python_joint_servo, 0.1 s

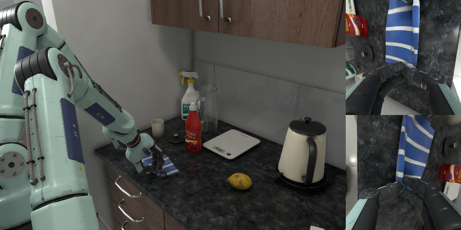R joints -77 66 -37 101 -8 17 51, 538 215 881, 51 6 -86, 86 5 52, 0, tips 0 -11 176, 15 5 179, -15 5 178. L joints 6 20 -20 130 -31 -6 8, 550 391 899, 50 -1 -86, -86 -3 -50, 0, tips 0 8 176, 15 -7 177, -15 -7 177. Torso joints 504. Camera -24 -586 1545, 58 70 -42, 76 -65 -4
right.servo_j([-1.340, 1.155, -0.642, 1.766, -0.145, 0.300, 0.892])
right.gripper.move(0.000)
right.move_thumb(0.000, -0.011, 0.176)
right.move_index(0.015, 0.005, 0.179)
right.move_middle(-0.015, 0.005, 0.178)
left.servo_j([0.097, 0.347, -0.350, 2.272, -0.540, -0.097, 0.147])
left.gripper.move(0.000)
left.move_thumb(0.000, 0.008, 0.176)
left.move_index(0.015, -0.007, 0.177)
left.move_middle(-0.015, -0.007, 0.177)
torso.move(0.504)

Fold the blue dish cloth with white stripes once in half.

right.servo_j([-1.355, 1.154, -0.645, 1.780, -0.140, 0.293, 0.900])
right.move_thumb(0.000, -0.003, 0.173)
right.move_index(0.015, -0.003, 0.175)
right.move_middle(-0.015, -0.003, 0.175)
left.servo_j([0.175, 0.368, -0.198, 2.144, -0.613, 0.177, 0.084])
left.gripper.move(0.008)
left.move_thumb(0.000, 0.016, 0.177)
left.move_index(0.015, -0.014, 0.178)
left.move_middle(-0.015, -0.015, 0.178)
